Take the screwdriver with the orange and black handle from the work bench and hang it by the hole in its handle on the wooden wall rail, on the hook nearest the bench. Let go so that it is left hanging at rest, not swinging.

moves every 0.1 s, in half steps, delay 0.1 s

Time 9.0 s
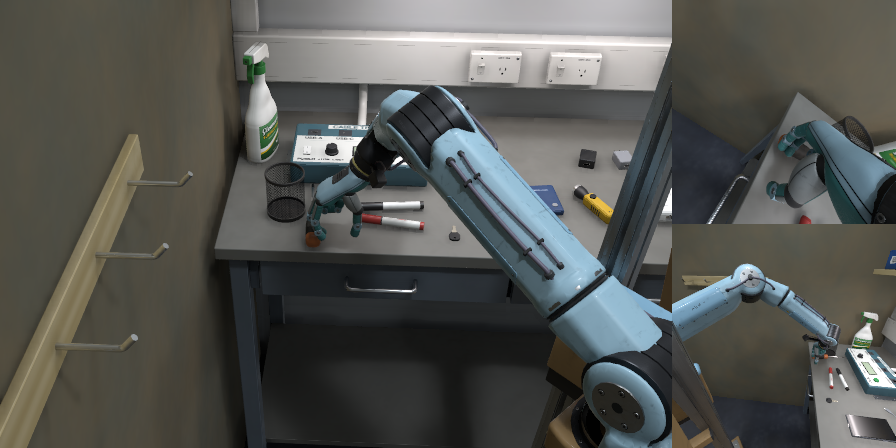C537 R497749580506600494400507504047t515516625i524578625m506578627r490540566l479539560e530646505

R500474500499498504500m499503500
R500468500499496509500m501499499
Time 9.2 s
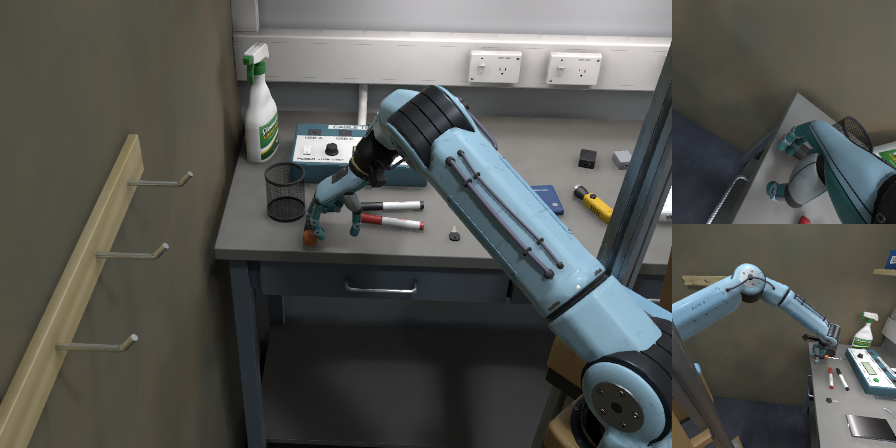C537 R497749580507600494400507504049t515516625i524578625m504582628r490540566l479539560e530646505

R501464502497492516500m502496498
R499464503497490522500m502495498
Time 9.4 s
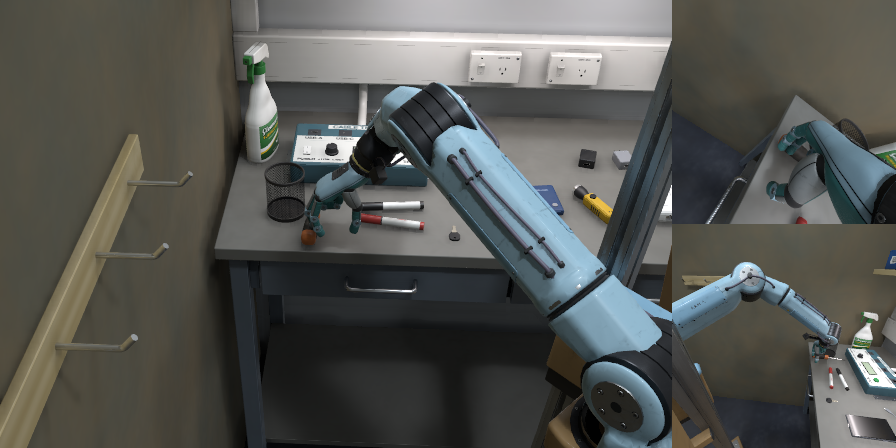C537 R497746580505600494400505503049t515516624i524578625m504583627r490540566l479539560e531645505

R499464504498490524500
R498466505498490524500
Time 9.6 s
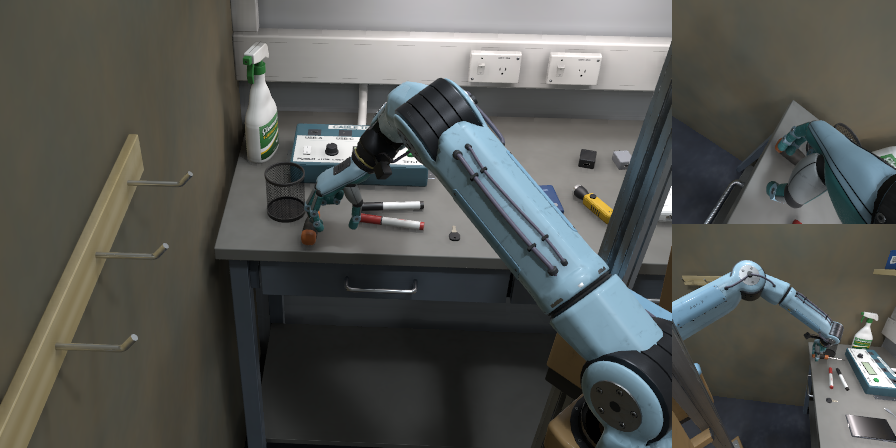C537 R497744580500600494400500500048t515516624i524578625m505579626r490540566l479539560e534644506

R498470505499492520500
R496474506497492516500
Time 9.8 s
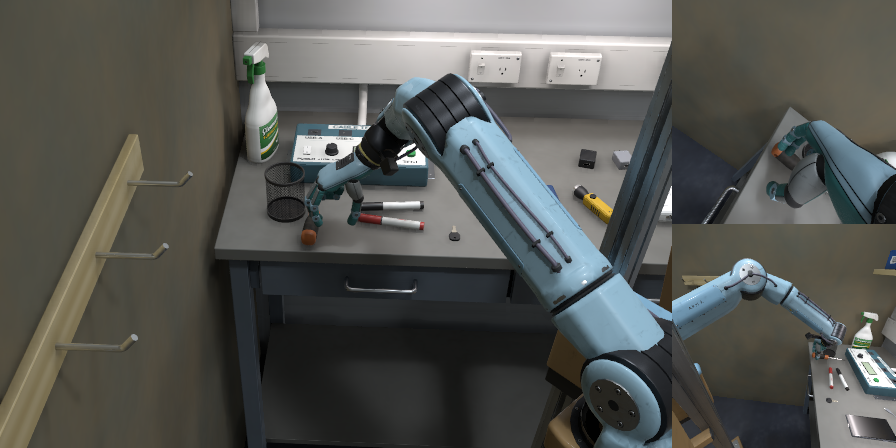C537 R496741580493600493400493498047t515516624i524578625m506578625r490540566l479539560e536643507

R495480504
R497486503
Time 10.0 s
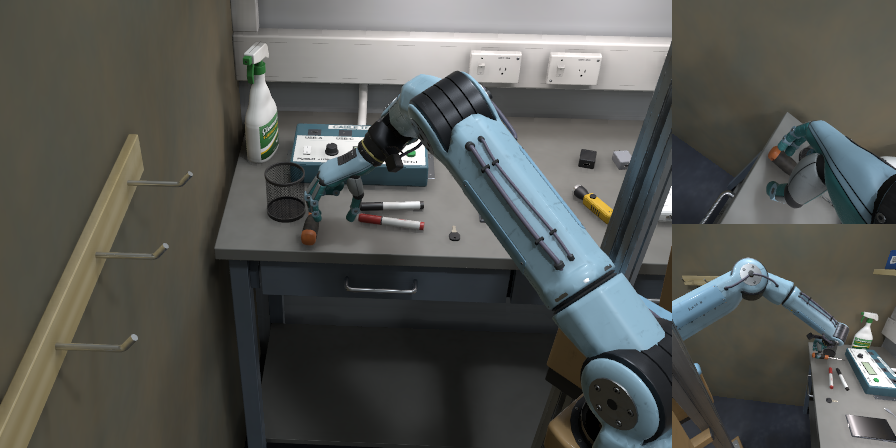C537 R495739581489599493401488495047t515516624i524578625m506578625r490540566l479539560e538643509

R498492501
hold
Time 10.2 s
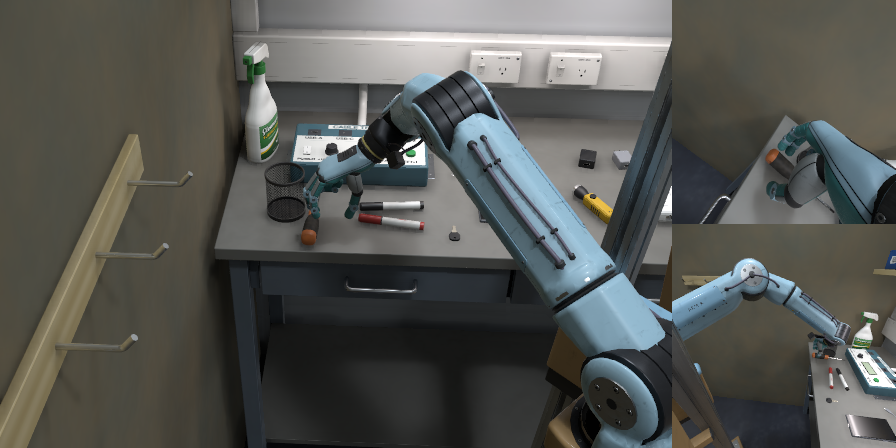C537 R495738581487599492401486494047t515516624i524578625m506578625r490540566l479539560e539643509

hold
hold
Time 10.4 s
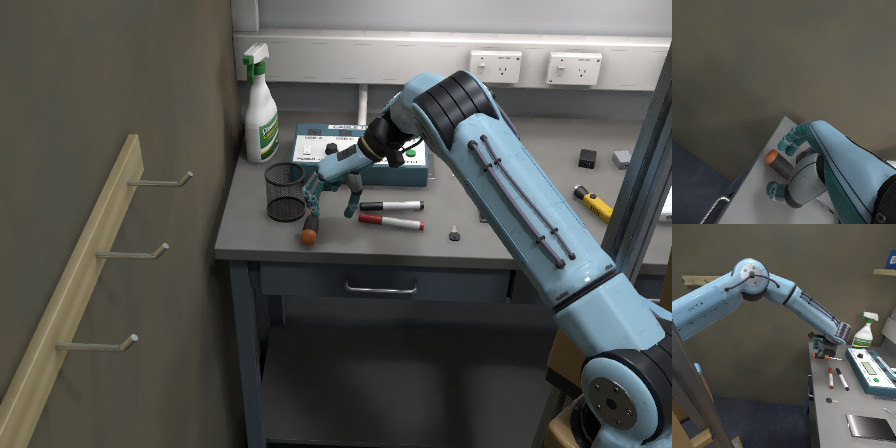C537 R495737581487599492401486494047t515516624i524578625m506578625r490540566l479539560e539643509

hold
R499498503
R496498506501502502500
R493498509
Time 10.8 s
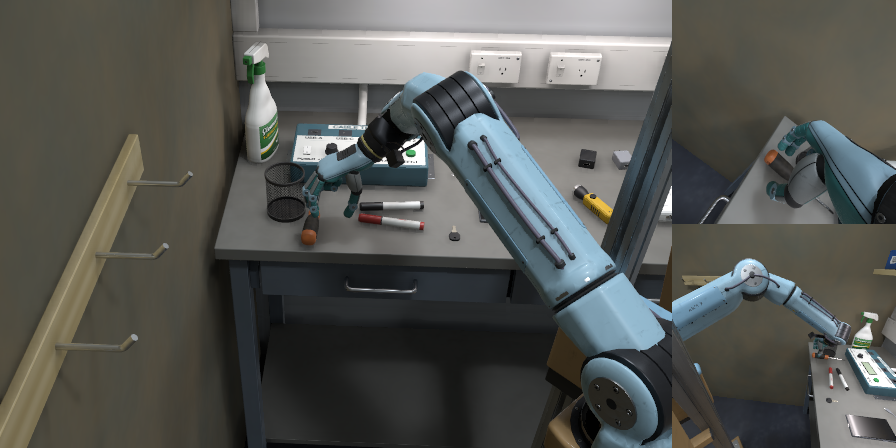C537 R494737582486599492401486494047t515516624i524578625m506578625r490540566l479539560e539643510

R493498509
R491498510500502500500
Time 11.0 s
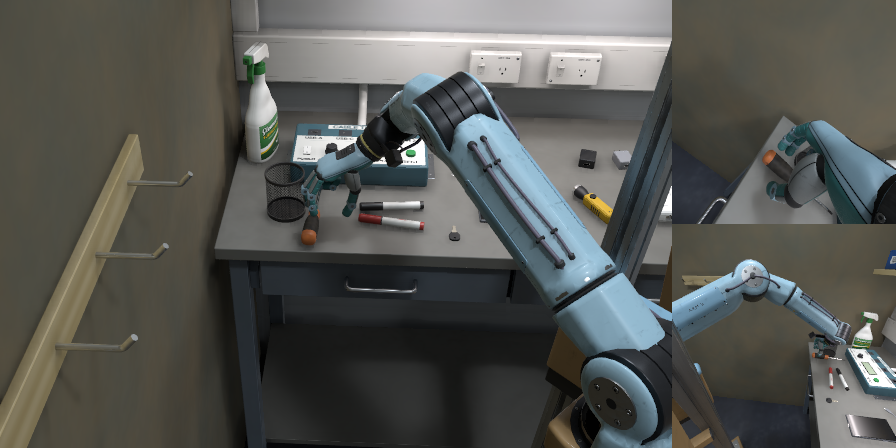C537 R494737582486599492401485495047t515516624i524578625m506578625r490540566l479539560e539644510

R491498510500504500500
R491498510
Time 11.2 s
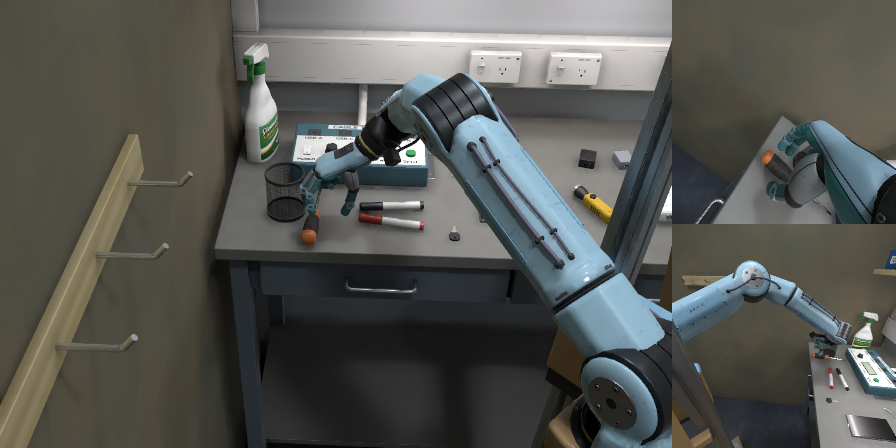C537 R493737583486599492401485495047t515516624i524578625m506578625r490540566l479539560e539644510

R491498510500506500500
R490500508501506502500
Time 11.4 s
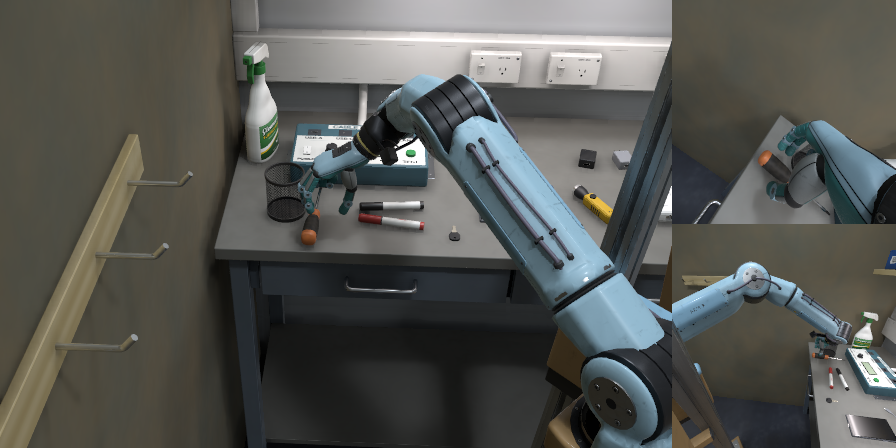C537 R492737584486599492401486497047t515516624i524578625m506578625r490540566l479539560e539645510

R490500508501506502500
R491500510501508502500
